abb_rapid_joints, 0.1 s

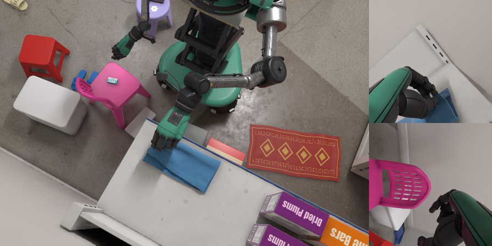R joints -27 36 -17 102 -60 -47 46, 309 -399 577, 20 -76 -61, 96 26 -1, 34, tips 15 13 125, 15 80 126, 7 43 74, -10 40 66, -21 39 60. L joints 93 28 -52 79 33 -67 37, 737 138 1172, 52 -2 -85, -85 5 -52, 0, tips 19 -44 123, 24 -57 126, 6 -50 124, -10 -43 56, -22 -42 51. Torso joints 212. Camera 909 293 2189, -25 -11 -96, -47 88 2
T_ROB_R: MoveAbsJ [-27.5,35.9,-16.7,101.8,-59.9,-47.2,45.6], vmax, fine, tool0;
T_ROB_R: g_MoveTo 33.8;
T_ROB_R: Set_thumb [15.1,13.1,124.5];
T_ROB_R: Set_index [15.1,80.3,125.7];
T_ROB_R: Set_middle [6.5,43.4,73.8];
T_ROB_R: Set_ring [-9.7,40.3,65.8];
T_ROB_R: Set_little [-21.0,38.6,59.8];
T_ROB_L: MoveAbsJ [92.5,27.9,-51.9,78.6,33.0,-67.0,37.1], vmax, fine, tool0;
T_ROB_L: g_MoveTo 0.0;
T_ROB_L: Set_thumb [19.2,-44.3,122.7];
T_ROB_L: Set_index [23.7,-57.5,125.9];
T_ROB_L: Set_middle [5.7,-50.3,123.7];
T_ROB_L: Set_ring [-10.4,-43.0,55.7];
T_ROB_L: Set_little [-22.0,-42.2,51.0];
Set_torso [212.1];

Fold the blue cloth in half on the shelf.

T_ROB_R: g_MoveTo 33.9;
T_ROB_R: Set_index [15.2,81.1,125.7];
T_ROB_R: Set_middle [6.5,43.5,73.7];
T_ROB_R: Set_ring [-9.7,40.0,65.7];
T_ROB_R: Set_little [-20.7,38.6,60.0];
T_ROB_L: MoveAbsJ [88.0,30.9,-52.0,85.6,24.1,-61.6,43.6], vmax, fine, tool0;
T_ROB_L: Set_thumb [19.4,-72.6,107.5];
T_ROB_L: Set_index [19.9,-38.8,117.8];
T_ROB_L: Set_middle [4.8,-37.8,116.5];
T_ROB_L: Set_ring [-10.6,-42.6,55.8];
T_ROB_L: Set_little [-21.6,-42.1,50.9];
